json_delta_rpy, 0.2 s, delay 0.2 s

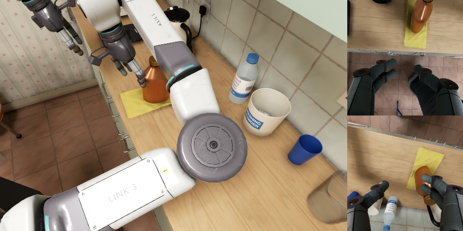R 520 -256 262, 17 -17 -97, 52 85 -6, 63, tips 0 -41 145, 12 39 147, -12 39 147. L 568 -40 281, 24 -24 -94, -71 -71 0, 33, tips 0 26 146, 12 -24 146, -12 -24 146. Camera 88 -501 700, 59 16 -79, 31 -95 3

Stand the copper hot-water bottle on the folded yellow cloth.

{"right": {"position": {"x": -0.5, "y": -0.2, "z": 0.0}}, "left": {"position": {"x": 0.5, "y": 0.1, "z": -0.3}, "grip": 0.27}}
